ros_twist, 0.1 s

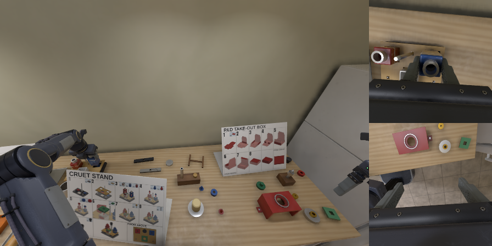R 253 -534 339, 0 0 -100, 0 -100 0, 110. L 575 540 115, 29 9 -95, 10 -99 -6, 40. Base. Camera 60 0 743, 80 -1 -60, -1 -100 0

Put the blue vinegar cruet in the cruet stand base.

right_twist: {linear: {x: 0.000, y: 0.000, z: 0.000}, angular: {x: 0.00, y: 0.00, z: 0.00}}
right_gripper: {position: 0.110}
left_twist: {linear: {x: 0.000, y: 0.000, z: 0.000}, angular: {x: 0.00, y: 0.00, z: 0.00}}
left_gripper: {position: 0.030}
cmd_vel: {linear: {x: 0.000, y: 0.000}, angular: {z: 0.00}}
